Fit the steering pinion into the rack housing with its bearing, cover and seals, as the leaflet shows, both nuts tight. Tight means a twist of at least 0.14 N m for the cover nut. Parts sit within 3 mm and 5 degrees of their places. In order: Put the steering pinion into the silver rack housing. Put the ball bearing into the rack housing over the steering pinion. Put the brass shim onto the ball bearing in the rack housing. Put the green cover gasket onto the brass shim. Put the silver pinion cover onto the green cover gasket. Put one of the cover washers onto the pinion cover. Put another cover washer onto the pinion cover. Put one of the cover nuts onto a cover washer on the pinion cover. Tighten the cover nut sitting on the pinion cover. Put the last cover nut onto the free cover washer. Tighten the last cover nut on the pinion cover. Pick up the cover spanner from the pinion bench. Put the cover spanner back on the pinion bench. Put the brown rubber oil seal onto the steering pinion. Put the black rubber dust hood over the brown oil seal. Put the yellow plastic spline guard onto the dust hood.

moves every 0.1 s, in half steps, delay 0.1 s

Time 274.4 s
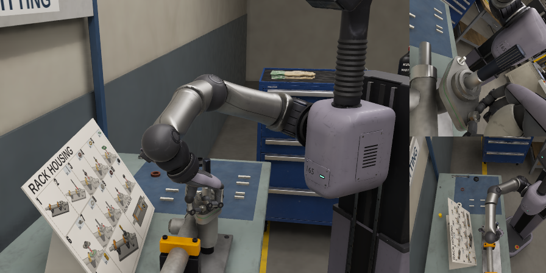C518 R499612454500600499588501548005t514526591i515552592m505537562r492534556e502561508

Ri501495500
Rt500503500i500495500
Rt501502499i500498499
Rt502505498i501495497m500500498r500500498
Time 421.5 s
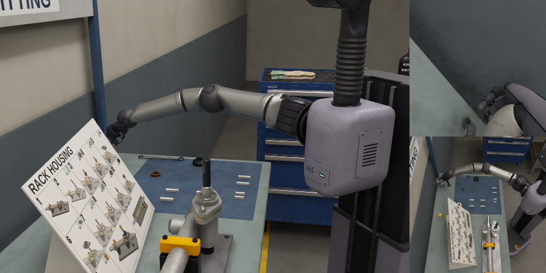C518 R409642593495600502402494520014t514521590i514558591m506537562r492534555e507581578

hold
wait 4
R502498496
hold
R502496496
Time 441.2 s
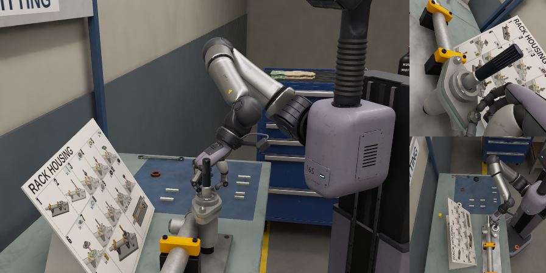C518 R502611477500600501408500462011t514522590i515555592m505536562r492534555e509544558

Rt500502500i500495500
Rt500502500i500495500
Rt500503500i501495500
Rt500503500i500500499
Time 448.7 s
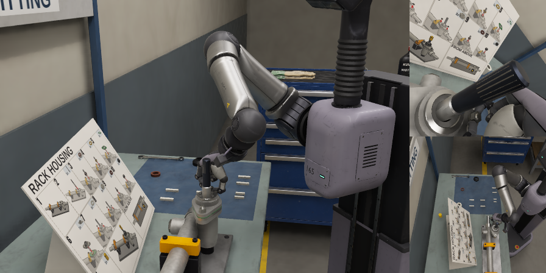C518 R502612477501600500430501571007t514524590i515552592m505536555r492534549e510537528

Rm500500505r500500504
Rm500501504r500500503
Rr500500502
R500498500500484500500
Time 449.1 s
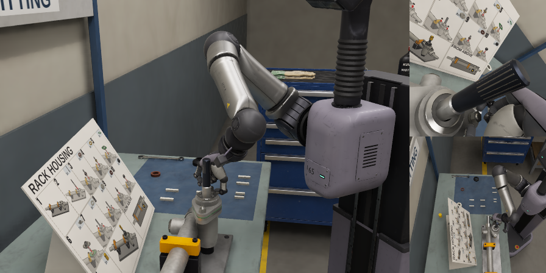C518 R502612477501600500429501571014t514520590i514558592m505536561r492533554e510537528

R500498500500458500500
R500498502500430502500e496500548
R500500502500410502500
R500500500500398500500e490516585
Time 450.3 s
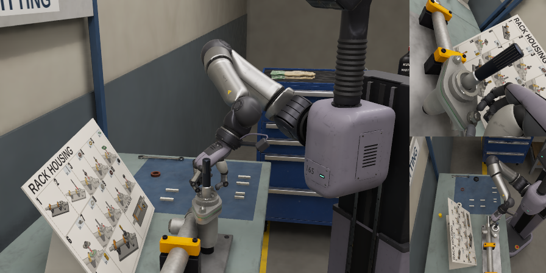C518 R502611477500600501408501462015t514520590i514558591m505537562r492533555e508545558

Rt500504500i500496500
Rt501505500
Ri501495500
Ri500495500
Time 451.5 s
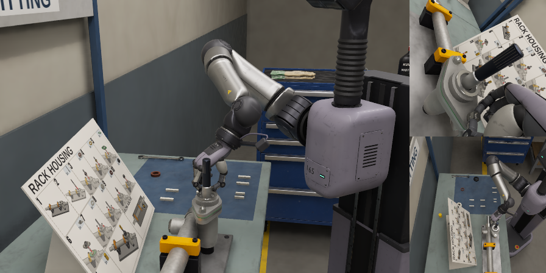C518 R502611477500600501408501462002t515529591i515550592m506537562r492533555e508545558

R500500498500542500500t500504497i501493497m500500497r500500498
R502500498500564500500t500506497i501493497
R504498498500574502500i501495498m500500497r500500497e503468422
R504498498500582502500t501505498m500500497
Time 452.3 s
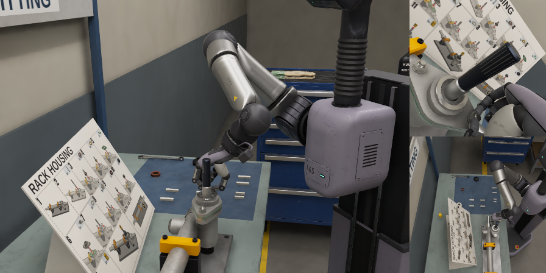C518 R501612477501600500406501535000t514529590i516546591m506537557r492533551e510537537

R504500498500564500500i501494497m500500498r500501498
R502500498500540500500t501505498m500500498e499502472
R502500498500518500500t501504499i501496498
Rt501501499i500498499m500500501r500499501
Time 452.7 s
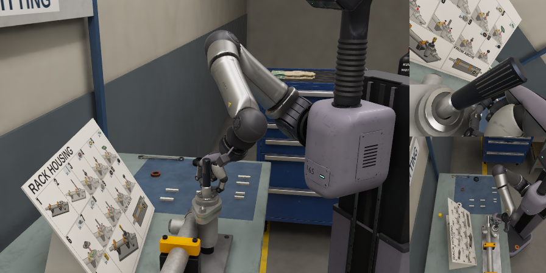C518 R502612477501600500428501569000t514530589i516546591m506537554r492534549e511537529

Rt500499500i499501500
Rt500497500i499505500m500500502r500499502
Rt500494500i499508500m500500502r500500502
Rt500491501i499510500m500499504r500500503
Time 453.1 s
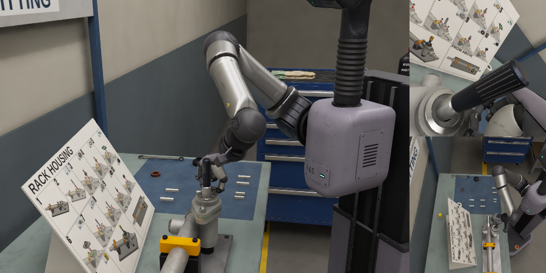C518 R501612477501600500429501571002t514528590i516549591m506537555r492533550e510537528

Rm500500505r500500504
Rt500496501m500500505
R500498498500496500500t500499500i499502500r500501503
R500498500500472500500
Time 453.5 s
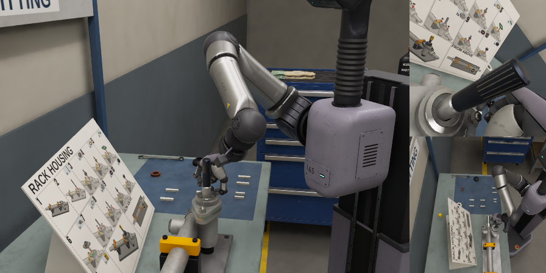C518 R502612477501600500429501571014t514520591i515558591m506537560r492533554e510537528

R500498500500444500500e499502536
R500498500500418500500m500500501
R500498500500404500500e493512576
R498498500500396502500
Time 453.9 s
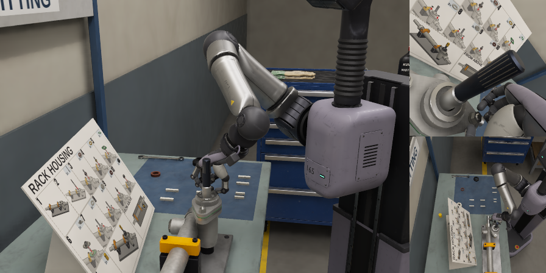C518 R501612477501600500412501547015t514520590i514559591m506537562r492534555e510537534

R500500498500396502500e491532598
R500500498500402502500
R500500498500416500500
R500500498500446500500
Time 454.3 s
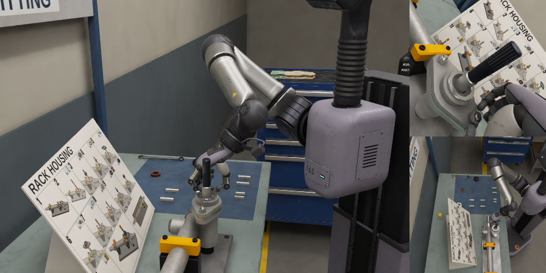C518 R501612477500600501401500485015t514520590i514559591m506537562r492534555e508542551

hold
hold
hold
R502498498500500500500
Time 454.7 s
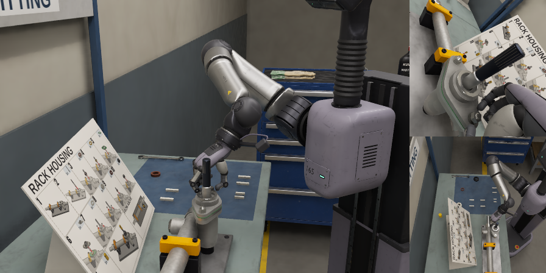C518 R502612476500600501408500462015t514520590i514559591m506537562r492534555e508545558

hold
hold
Rt500504500i500496500
Rt501505500
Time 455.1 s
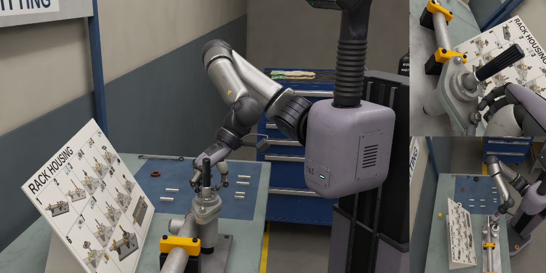C518 R502612476500600501408500461015t514520590i514559591m506537562r492534555e509545558

Ri501495500
Ri500495500
Ri501495500
Rt500501500i501495500
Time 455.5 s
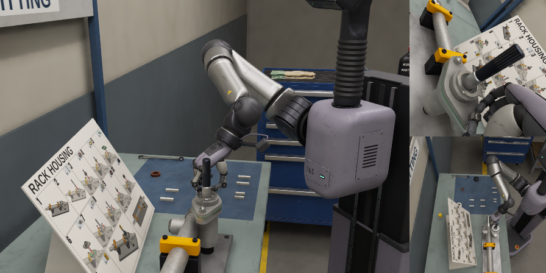C518 R502612476500600501408500462007t515525590i515553591m506537562r492534555e509545558

Rt500502500i501495500
Rt499503500i500495500
Rt500503500i500501500
Rt500499500i500499500
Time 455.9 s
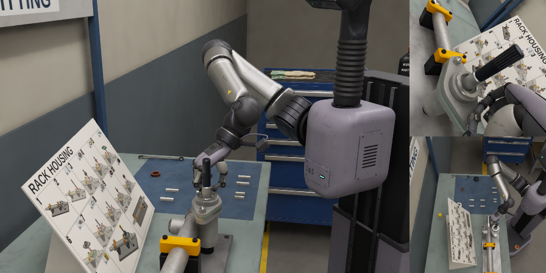C518 R501611476500600501408500462003t514527591i515548592m506537563r492534555e509545558

Rt501502499i501496499m500499499r500500499
Rt501504498i501493498m500500497r500500497
Rt501506497i501494497
Rt500506498i501494497m500500497
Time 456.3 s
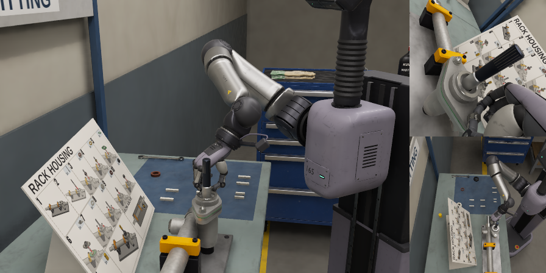C518 R501611476500600501408500462000t515528590i516546591m506537561r492534554e509545558

R502500500500504500500i501494497m500500497r500500498
R502500500500522500500r500500498
R504500500500542500500m500500497r500500498
R504500500502562500500r500500498e498472436
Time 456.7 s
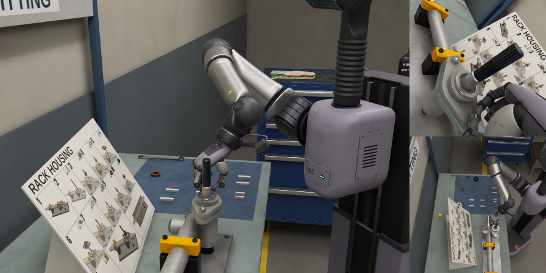C518 R501612476500600500405501469000t515529590i516545591m506537558r492534551e509544557

R504500500502574500500t501505498m500500497r500500498
R506500501500582500500r500500498
R506498499500586500500m500500498r500501498e505478418
R506498499500586502500i501494497m500501498
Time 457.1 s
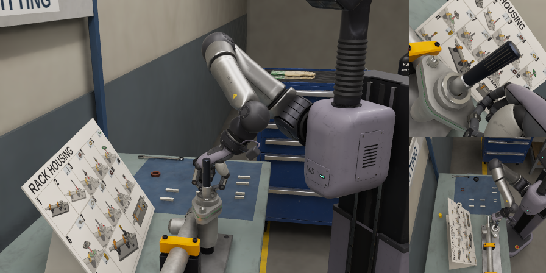C518 R501611477501600500401501515000t514530590i516546591m506537554r492534549e509539544

R504500496500582500500
R504500496500574500500t501505498i500493497r499501499e503500444
R504500496500564500500
R504502498502542500500
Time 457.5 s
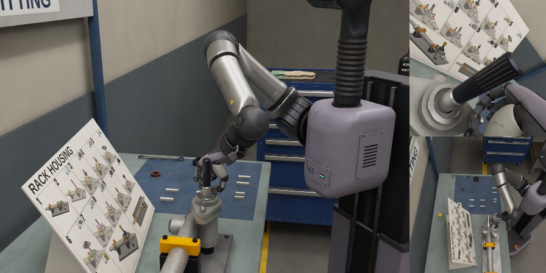C518 R501611477501600500421501561000t514530589i516546592m506538553r492536547e510537532

R504502498
Rt501502499i501498498m500499502r500499502
Rt500496500i499507499m499498506r501498505
Rt500491502i499512500m499500506r500499506
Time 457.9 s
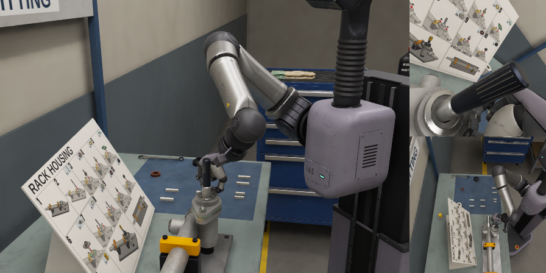C518 R501611477501600500430500571000t515529589i516546591m506538554r491535548e510537528

Rt499491503i498513501m500500505r500499505
Rt500494501m500500504r500500504
Ri500503500
hold
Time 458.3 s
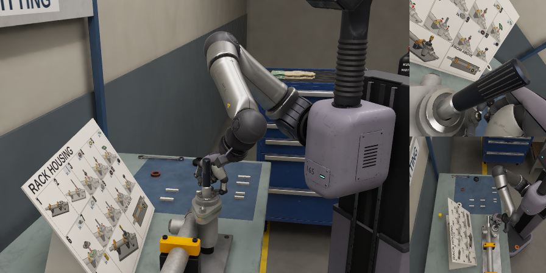C518 R502612477501600500429500571015t514520591i514559592m505537561r491534555e510537528

R500498500500496500500m500500501
R500498500500472500500
R500498500500444500500e494502540
R500500502500418500500
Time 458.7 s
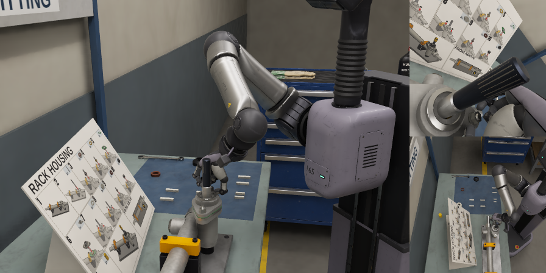C518 R501612477501600501423500563015t514520591i515559592m505537562r492534555e510537529

R500500502500404500500
R498498500500396500500e492520592
R498498498500396500500
R500498498498402500500
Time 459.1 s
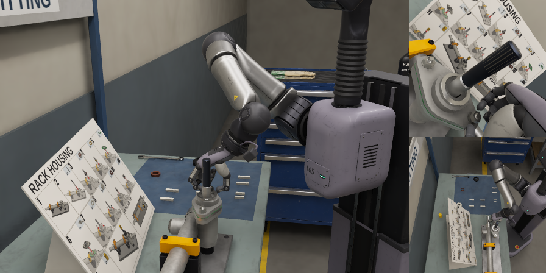C518 R501612477501600501400501508015t514520591i515559592m505537562r492534555e509539542

R500498498498416502500
R502498498500446502500
hold
hold
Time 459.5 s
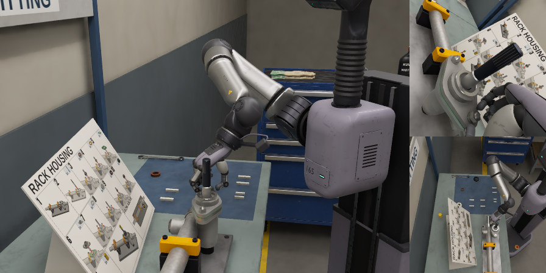C518 R502611477500600501407500463015t514520591i515559592m505537562r492534555e509545557

R500500496
hold
Rt500505500i500495500
hold
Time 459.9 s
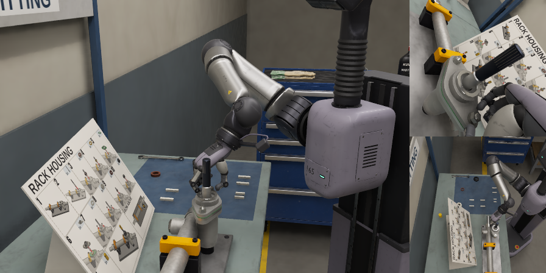C518 R501612477500600501408500462015t514520591i515559592m505537562r492534555e509545558

Ri500495500
Ri500495500
Rt500501500i501495500
Rt500502500i501495500
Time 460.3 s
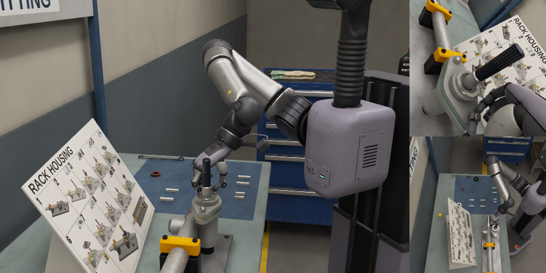C518 R501612477500600501407500462007t514525591i515552592m505537562r492534555e509545558

Rt500503500i501495500
Rt500503500i500495500
Rt500503500
Rt500502498i500497498
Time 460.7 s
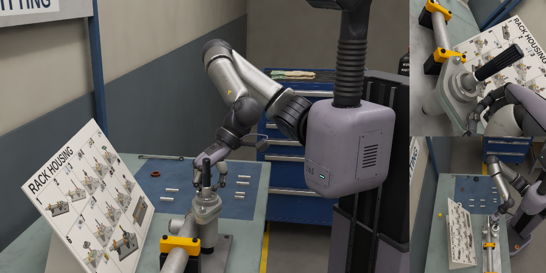C518 R501611477500600501407500462003t514526591i515548593m505537563r492534555e509545558

R504502498500510500500t500505497i501494496m500500497r500500498e495502491
R504502500500530500500t501507496i502492495
R502500500500552500500t501506498i501493497r500500498
R502500498500570500500m500500497r500500498
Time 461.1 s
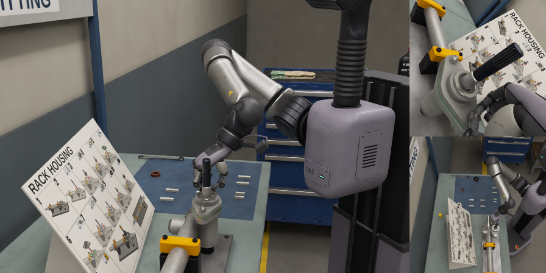C518 R501612477500600501404500473000t515529589i516545591m505537560r492534554e508545556

R504500498500580500500r500500498
R506500499500584500500t501505498m500500497r500500498e502476416
R506500497500586500500m500500497r500500498
R506500497500584500500t501506498i501494497r500500498
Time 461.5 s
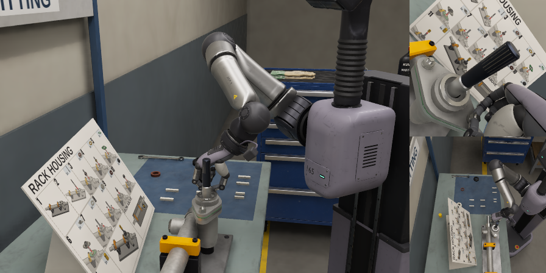C518 R501611477501600500402501522000t514529590i516545591m506537557r492534551e509539543

R506500497500580500500m500500498r500500498e504496436
R504502498502572500500m500500498r500501498
R504502498502554500500i501493496m500500498r500501498
Rm500500498r500501498
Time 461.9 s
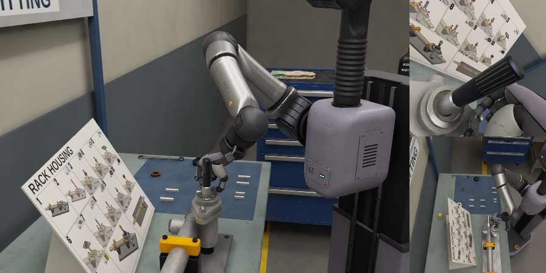C518 R501611477501600500424501565000t514529590i516545592m506537555r492535549e510537531

R504502498500510500500t501505498i501494497r500500499
Rt501499500i500502499m499499503r500499503
Rt500493502i499510500m499498506r500498506
R502500498t500491501i499513500m499500506r500498506
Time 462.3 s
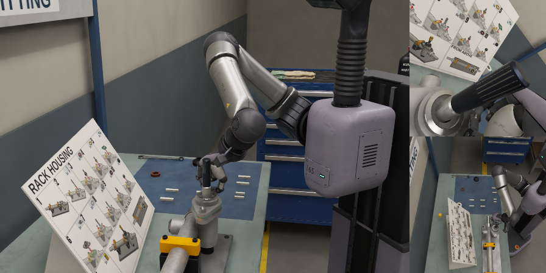C518 R501612477501600500429501571001t514529590i516547591m505537555r492535549e510537528

Ri499510500m500500505r500500505
Ri499505500m500500504
hold
Rm500500501
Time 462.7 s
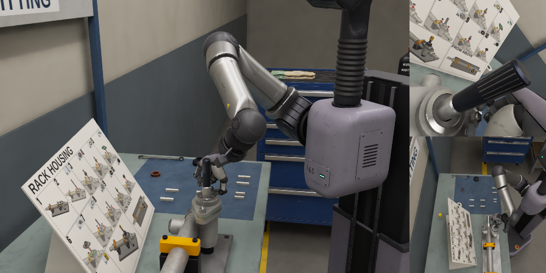C518 R501612477501600500429500571014t514520591i514558591m505536562r492534555e510537528

R502498500500486500500
R500498500500458500500e495504528
R500498500500430500500
R500500500500410500500
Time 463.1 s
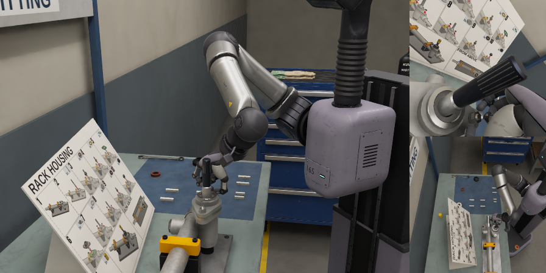C518 R501612477501600500419501559014t514520591i514559591m505536562r492534555e510537530

R500500500500398500500e492516584
R500498500500394500500
R500498500500398500500
R500498500500408502500e495542596
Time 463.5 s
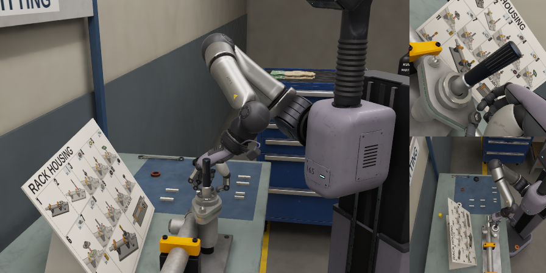C518 R501612477501600501400501500014t514520591i514559591m505536562r492534555e509540544

R500500498500432502500
R500500498500462500500
hold
hold
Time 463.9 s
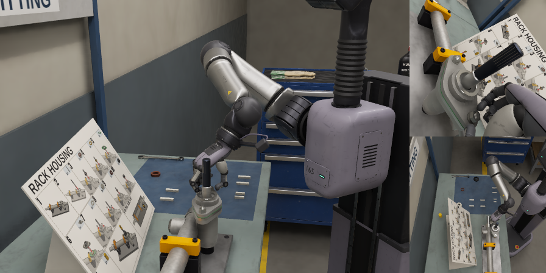C518 R501612477500600501408500462014t514520591i514559591m505536562r492534555e508546558

hold
hold
Rt500504500i500496500
Rt500505500i500495500
hold
